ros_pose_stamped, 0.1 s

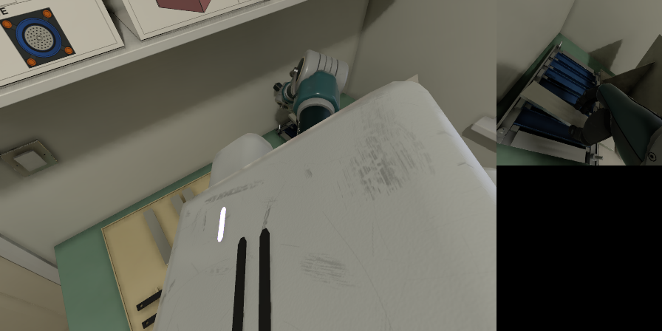R -41 -807 932, 0 0 -100, -88 -47 0, 29, tips 15 25 124, 23 69 125, 6 69 125, -10 42 56, -22 42 51. Base. Camera 107 1 1649, 8 -65 -76, -100 -4 -7
pose: {position: {x: -0.0409, y: -0.8070, z: 0.9321}, orientation: {x: -0.857, y: 0.515, z: 0.000, w: 0.001}}
gripper: {position: 0.0289}
thumb: {thumb_x: 0.0154, thumb_y: 0.0253, thumb_z: 0.1245}
index: {index_x: 0.0235, index_y: 0.0692, index_z: 0.1253}
middle: {middle_x: 0.0058, middle_y: 0.0693, middle_z: 0.1253}
ring: {ring_x: -0.0097, ring_y: 0.0421, ring_z: 0.0561}
little: {little_x: -0.0217, little_y: 0.0423, little_z: 0.0505}
base: {forward: 0.0000, left: 0.0000, turn_left: 0.000}

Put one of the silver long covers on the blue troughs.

pose: {position: {x: -0.0445, y: -0.8113, z: 0.9280}, orientation: {x: -0.885, y: 0.465, z: -0.002, w: -0.002}}
gripper: {position: 0.0140}
thumb: {thumb_x: 0.0161, thumb_y: 0.0416, thumb_z: 0.1203}
index: {index_x: 0.0226, index_y: 0.0611, index_z: 0.1233}
middle: {middle_x: 0.0062, middle_y: 0.0604, middle_z: 0.1220}
ring: {ring_x: -0.0098, ring_y: 0.0423, ring_z: 0.0560}
little: {little_x: -0.0214, little_y: 0.0423, little_z: 0.0504}
base: {forward: -0.0001, left: 0.0000, turn_left: 0.000}
